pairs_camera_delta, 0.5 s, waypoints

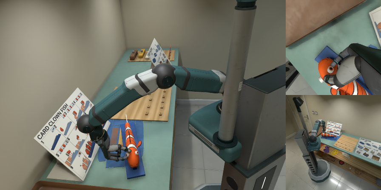R -72 265 923, 92 25 31, -37 80 46, 15, tips 15 25 124, 16 69 125, 6 43 69. Base. Camera 1637, -9 -85 -52

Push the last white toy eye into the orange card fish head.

position x=-15 y=-1 z=-9 rotation rx=+0.1 ry=+0.0 rz=+0.0 grip=+1 thumb thumb_x=+0 thumb_y=+0 thumb_z=+0 index index_x=+0 index_y=+0 index_z=+0 middle middle_x=+0 middle_y=+1 middle_z=+4
